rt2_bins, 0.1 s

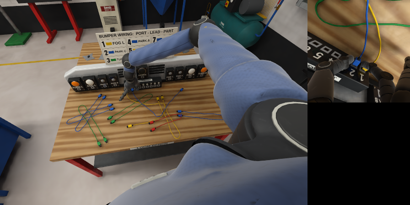R 870 -279 906, 29 -10 -95, -12 98 -14, 75, tips 0 -25 176, 15 126 155, -15 18 177. Base. Head -30 53. Camera 123 -45 1750, 52 -31 -80, -51 -86 0

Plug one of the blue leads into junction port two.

0 126 128 127 127 130 133 128 128 127 129 128 128 128 128 127 129 128 128 128 128 128
